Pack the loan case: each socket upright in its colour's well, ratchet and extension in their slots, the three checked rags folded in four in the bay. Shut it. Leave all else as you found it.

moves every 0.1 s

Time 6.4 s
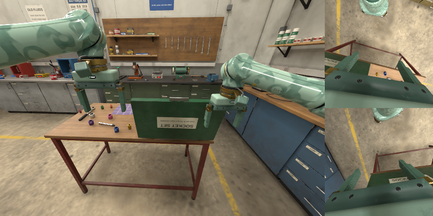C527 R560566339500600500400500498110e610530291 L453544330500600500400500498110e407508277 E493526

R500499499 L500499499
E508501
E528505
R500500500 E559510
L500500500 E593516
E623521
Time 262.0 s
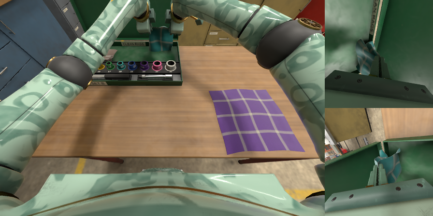C561 R510567399485571569500570428003e566534307 L485567399514571570499430571004e439551304 E500560

R498505485496499500500 L498505486495500500500
R498506484495500500500 L498505484495500500500
R497506483494500500500 L498506483494500500500
R497506481493500500500 L498507481493500500500
R498507480491500500500 L498508479491500500500
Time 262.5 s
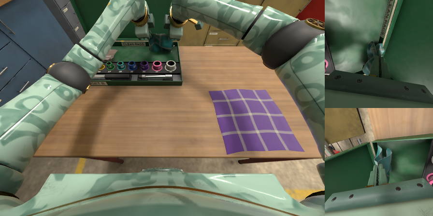C561 R509571390485577562500562422003e569534307 L484570391514577562499438578004e436555303 E500560

R499510479490500500500 L498509478490500500500
R499512478488500500500 L498512478489500500500
R500514477487500500500 L499514478487500500500
R499516478486500500500 L500516478486500500500
R499517479485500500500 L500518478484500500500
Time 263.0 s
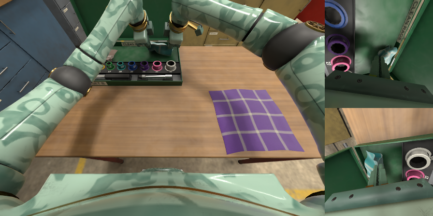C561 R508578379485589543500544410003e570535307 L483578380514589544499456590004e435558302 E500560

R499518481484500500500 L499519480483500500500
R500518483483499500500 L499519481483500500500
R500518485483499500500 L499518484483500500500
R500516487484500499500 L499516487484500500500
R500512492489500499500 L499511492488500500500
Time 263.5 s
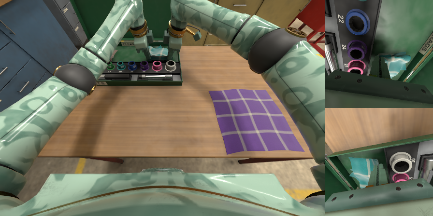C561 R509588372486598516501516401003e564537307 L483587371514598516499484599004e439556303 E500560

R499507496493500500500 L500507495493500500500
R499503498 L501503498
hold
R500499499
hold
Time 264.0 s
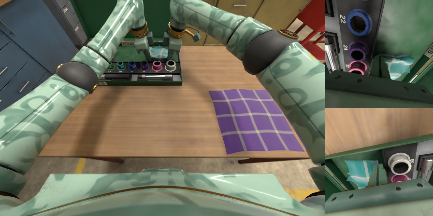C561 R508589371486598512501513401003e561538307 L483589371514598513499487599004e441555303 E500560

hold
R500494502501500500500 L500495502501501501500
R501488504503501500500 L500489504503501502500
R501483506506501500500 L500482506506500502500
R501480508508500501500 L499478507508500502500
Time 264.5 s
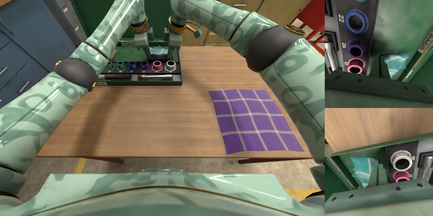C561 R509584373486597518500518402003e562536307 L483584373512598518500482598004e442553304 E500560

R501478508509500502500 L499475507509500502500
R501476506508500503500e515488500 L500473507508501502500
R500475502507502503500 L500472505508502503500e496488503
R500476499507504504500 L500472503507504504500
R500476497507508505500 L500470504507508505500
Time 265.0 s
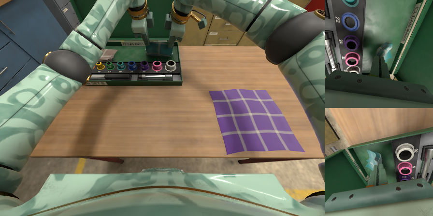C561 R509572375481593532495532405003e569530307 L483570376508595531506468595004e440548305 E500560

R501476495507510506500 L502470505506511505500
R501476494506513506500 L503470507507513506500
R500477494506514507500 L502471507507514507500
R498479494505515508500 L502473506506515508500
R498484493504515509500 L503475505504515509500
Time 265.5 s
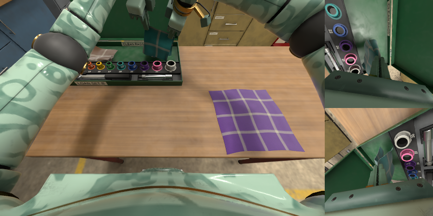C561 R509561373480586547468539414003e577525305 L484555380505592539533461586004e443539306 E500560

R498488493503514509500 L504478504503514510500
R498491492503514510500 L504480502503514510500
R498492491503513511500 L505483499504513511500
R497493489503513512500 L505485497504513512500
R497495488503513512500 L507485496503513512500
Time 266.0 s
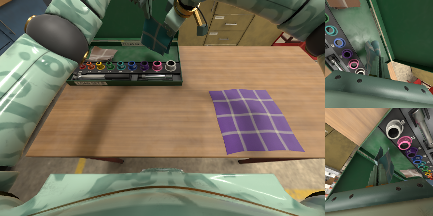C561 R507556368476579557440534427003e583524303 L486547380497590544560466573004e448531306 E500560

R496496488503512512500 L507485496503513512500
R496496489504512512500 L507486495504512512500
R495497489505512513500 L508488494505511512500
R495498490506511513500 L508488493506511512500
R494498491506511512500 L508488492506511513500
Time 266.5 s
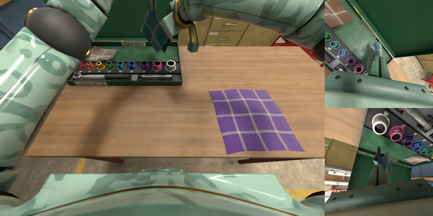C561 R505555363473568568420524445003e588525302 L490540377488584553580476555004e451529305 E500560

R493498492507511512500 L507488492507511513500
R493498493508510512500 L506489492508511512500
R494499493509509512500 L505490491508510512500
R494499493509509512500 L506490491509509512500
R494499493510508512500 L506490490510508512500
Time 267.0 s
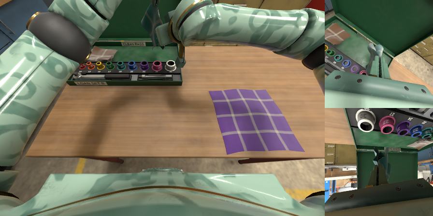C561 R502555359473551582408511462003e588531302 L494535373481572567592489537004e449531306 E500560

R493499494511507512500e496515502 L505490489511507512500
R493499496513506512500e495517502 L504491488512506511500
R493499496513506511500 L504492488512505510500
R495499497511505508500 L503494489511504508500
R497499498509503506500 L502496492508503506500
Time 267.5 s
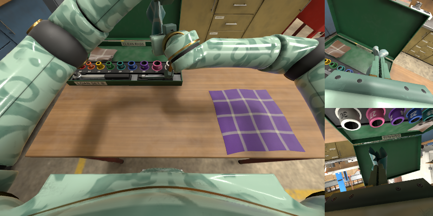C561 R499554357474528592404501473003e585539303 L496530368478553582596499527004e446534306 E500560

L501498496505501503500
R499500499502500501500 L501499498
R500500499501500500500
hold
R500499500
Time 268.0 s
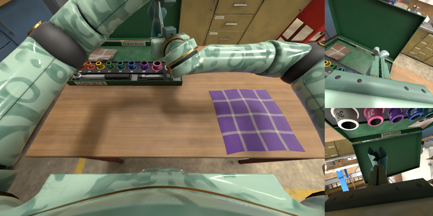C561 R499554357474524594404500473003e585542303 L496530367477550583596500527004e445534306 E500560

hold
hold
hold
hold
R500500499500500500540
R500500499500500500540
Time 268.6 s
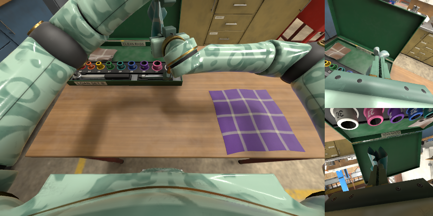C561 R498554357474524593404500473016e585542303 L496530367477550583596500527004e445534306 E500560

R500499499500500500534
hold
hold
hold
hold
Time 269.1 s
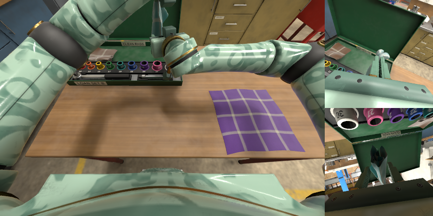C561 R498554357474524593404500473050e585542303 L496530367477550583596500527004e445534306 E500560

hold
hold
hold
hold
hold
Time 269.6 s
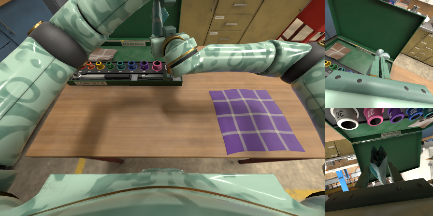C561 R498554357474524593404500473050e585542303 L496530367477550583596500527004e445534306 E500560

hold
hold
hold
hold
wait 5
R500500500500500500524
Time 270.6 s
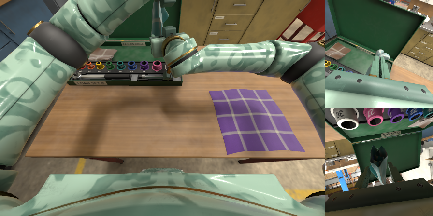C561 R498554357474524593404500473050e585542303 L496530367477550583596500527004e445534306 E500560

R500501502
R499502506
R497502511
R496503515
R496504517
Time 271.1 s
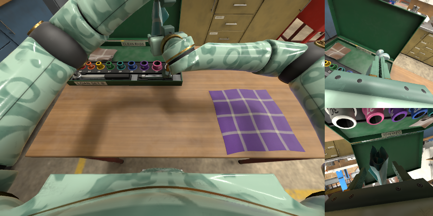C561 R497555362474524593404500473074e583542303 L496530367477550583596500527004e445534306 E500560

R497503516e496497501
R498502513e496496501
hold
R499500501
hold
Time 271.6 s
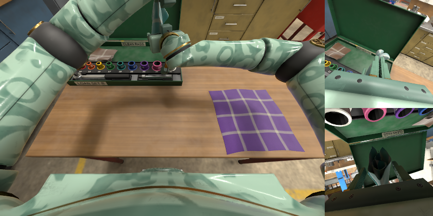C561 R496557367474524593404500473074e582541304 L496531367477550583596500527004e445534306 E500560

R500499500500500500484
hold
hold
hold
R500499499500500500484
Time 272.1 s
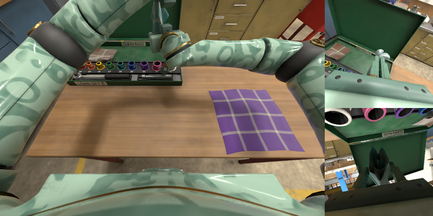C561 R496557368474525593404500473045e582541304 L496531367477550583596500527004e445534306 E500560

hold
hold
hold
R500500499500500500486
hold
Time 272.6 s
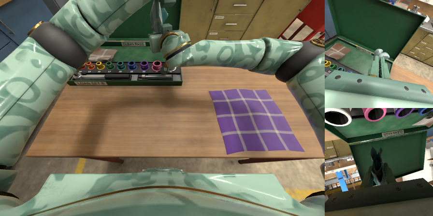C561 R496557368474525593404500473028e582541304 L496531367477550583596500527004e445534306 E500560

hold
hold
R500499499500500500490
R500499499500500500490
R500499500500500500497
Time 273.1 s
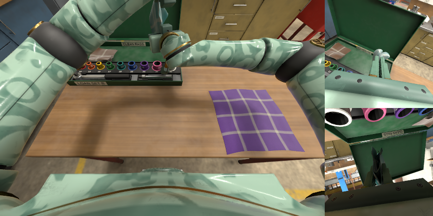C561 R496557367474525593404500473015e582541304 L496531367477550583596500527004e445534306 E500560

hold
R500499499500500500494
hold
hold
hold
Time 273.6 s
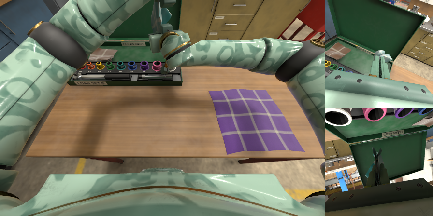C561 R496557367474525593404500473009e582541304 L496531367477550583596500527004e445534306 E500560

hold
hold
hold
hold
hold
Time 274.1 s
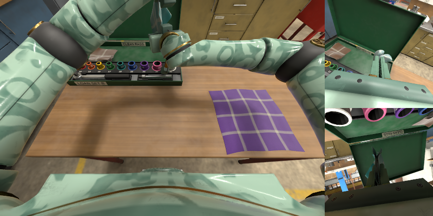C561 R497557367474525593404500473009e582541304 L496531367477550583596500527004e445534306 E500560

hold
hold
hold
hold
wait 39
R500499500501500500532
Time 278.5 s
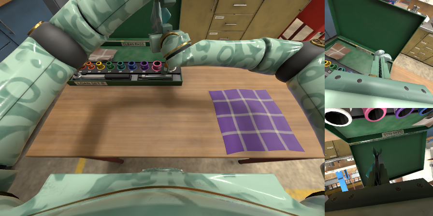C561 R496557368474525593404500473009e582541304 L496531367477550583596500527004e445534306 E500560

hold
R500500499500500500500
hold
R500499496498500500500 L500500498498500500500
R501499492494500499500 L500500497494501499500
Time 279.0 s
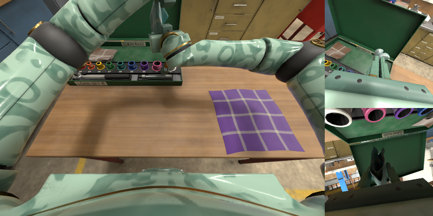C561 R497557367474526593404499473041e582541304 L496531367477552582596501527004e446534306 E500560

R502499487491500498500 L500499495491501498500
R503498483488500497500 L501498494488500498500e504488499
R503497481486500497500 L501499494486500497500e502481499
R503497481486500497500 L501498494486500497500e501476499
R502496481486500496500 L499499494486500497500e498476498
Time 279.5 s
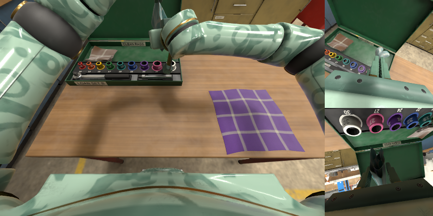C561 R498556358476547585404498473041e583536304 L496530364480570569597502526004e447527306 E500560

R502496481485500496500 L499499494486500497500e498476497
R501494482486500497500 L499499494486500497500e499477496
R501495485488500498500 L500499494488500497500e502482497
R501496490492501498500 L500500496492500498500e501489498
R501498495
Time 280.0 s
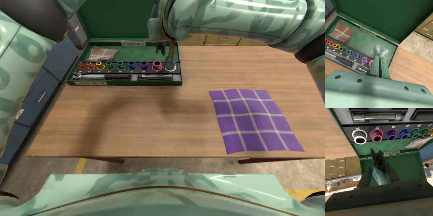C561 R499554351479564574403498474041e582528304 L496531362483583554597503526004e447517304 E500560

R500499499499500500500
hold
hold
R500499499
hold
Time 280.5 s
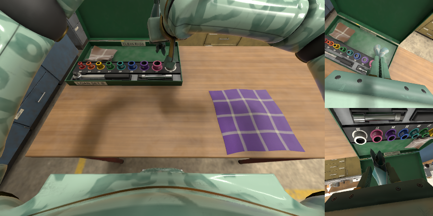C561 R499554351479564574403498474041e582527304 L496531362484583554597503526004e447517304 E500560

hold
hold
hold
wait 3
R498500499500500500490
R496500498500500500478
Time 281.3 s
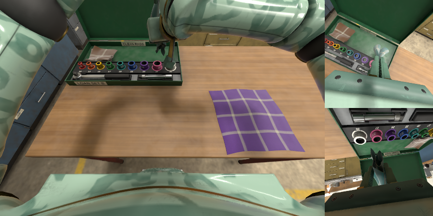C561 R498554351479564574403498474019e582527304 L496531362484583554597503526004e447517304 E500560

L500499499
hold
hold
R500499500500500500491
hold
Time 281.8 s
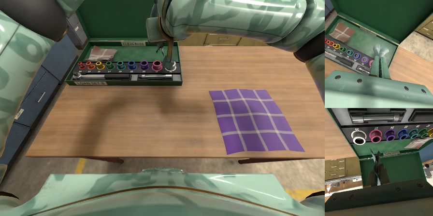C561 R498554351479564574403498474009e581527304 L496531362484583554597503526004e447517304 E500560

R500499499
hold
R500500501502500500500 L500499499502500501500
R499501504506500501500 L500498499506500501500
R498502508510500502508 L500498499510500502500
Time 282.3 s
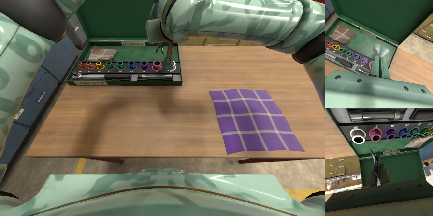C561 R498554352478560577403498474009e581528304 L496530362483579558597502526004e446517304 E500560

R497502512514500503500 L500498499513500503500
R497501513516500503500 L501497499515500503500
R497500512517500504500e500515500 L500497500516500504500
R497499512517500504500 L500497500517500504500
R496499513517500504500 L500497500517500504500
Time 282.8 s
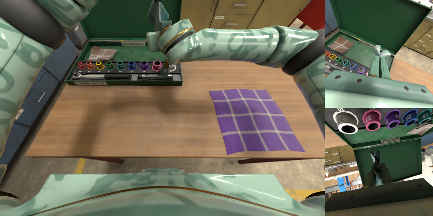C561 R496555359475535590403499474017e582536304 L496529362478559578596501526004e442521305 E500560

R496498514516500503500 L500497499516500503500
R497498513515500503500 L500497499515500503500
R498497511514500503500 L500498499513500503500
R499497508511500502500 L500498499510500502500
R499498504507500501500 L500498499506500501500
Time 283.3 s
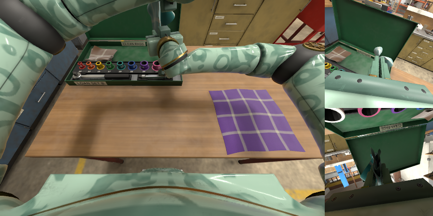C561 R495554365474512596403501474017e580543304 L496528362476539589596499526004e440524306 E500560

Re500498500
R500499500 L500499499501500501500
hold
hold
hold
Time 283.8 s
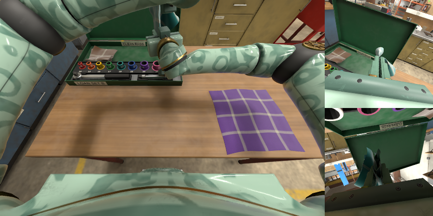C561 R495554365474511596403501474017e580543304 L496528362476537589596500526004e440525306 E500560

hold
hold
hold
hold
hold
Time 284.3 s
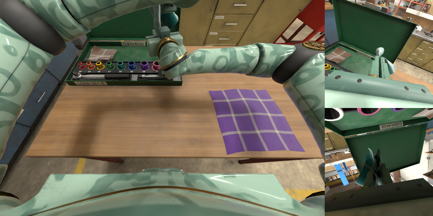C561 R495554365474511596403501474017e580543304 L496528362476537589596500526004e440525306 E500560

hold
hold
hold
hold
hold
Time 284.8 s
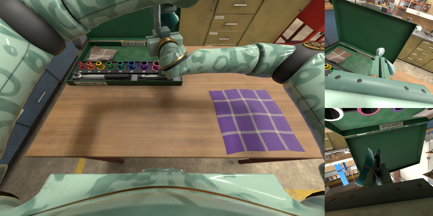C561 R495554365474511596403501474017e580543304 L496528362476537589596500526004e440525306 E500560

hold
hold
hold
hold
hold
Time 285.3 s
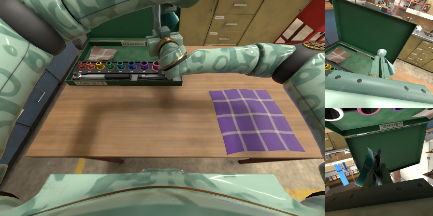C561 R495554365474511596403501474017e580543304 L496528362476537589596500526004e440525306 E500560

hold
hold
hold
hold
hold
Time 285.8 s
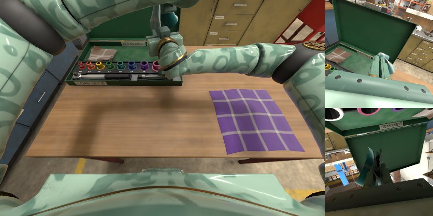C561 R495554365474511596403501474017e580543304 L496528362476537589596500526004e440525306 E500560

hold
hold
hold
hold
hold
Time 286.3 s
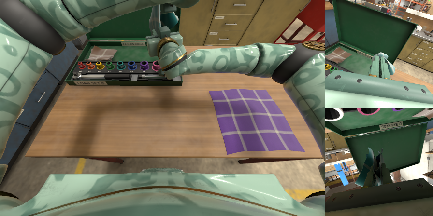C561 R495554365474511596403501474017e580543304 L496528362476537589596500526004e440525306 E500560

hold
hold
hold
hold
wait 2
R500499499500500500492
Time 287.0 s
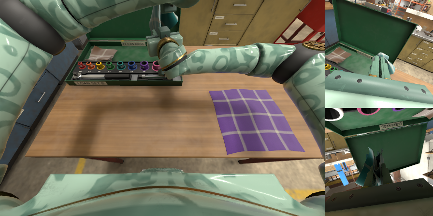C561 R495554365474511596403501474017e580543304 L496528362476537589596500526004e440525306 E500560

R500499499500500500492
R500499499500500500493
hold
hold
hold
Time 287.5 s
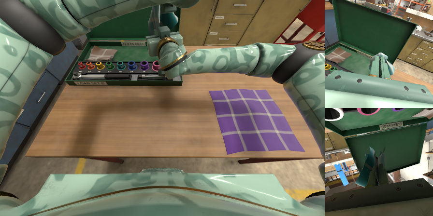C561 R495554365474511596403501474005e580543304 L496528362476537589596500526004e440525306 E500560

hold
hold
hold
hold
hold
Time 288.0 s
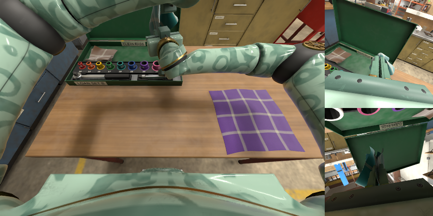C561 R495554365474511596403501474005e580543304 L496528362476537589596500526004e440525306 E500560

hold
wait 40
R500500499499500500500 L500500499499500500500
R500500496496500500500 L500500499496500499500
R501500493493500499500 L500500500492500498500
R502499491490499498500 L500499500490500498500
